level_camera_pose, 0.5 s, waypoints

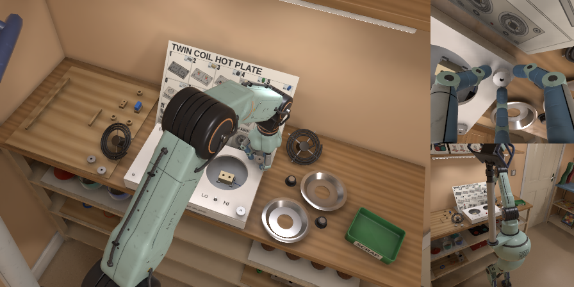R 182 952 656, 0 100 1, 95 0 -30, 36, tips 0 -26 146, 23 13 146, -23 13 147. Base. Camera 1030, 4 80 60, 100 -5 0
R546738414500600501595500470036t500500500i500500500m500500500 B500500500

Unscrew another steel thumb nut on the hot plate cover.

R546738414500600501511501401037i501500500m501500500
